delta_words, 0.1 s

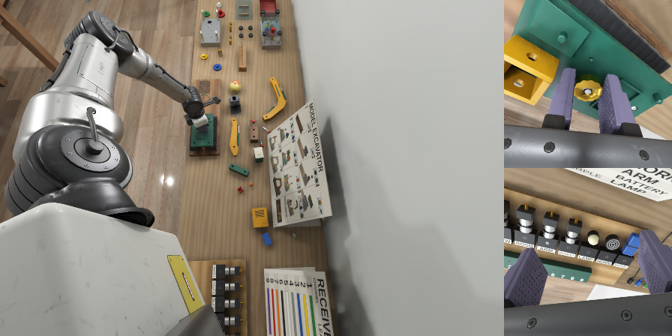R 30 726 -314, -1 100 -2, 50 -1 -86, 94. L -216 836 515, 0 100 0, 48 0 -88, 27. Base. Head 61 69. Camera 937, 0 93 36, 100 0 0

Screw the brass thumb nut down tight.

R right 0 tipaway 0 L right 0 open 15 B500500500 E499500
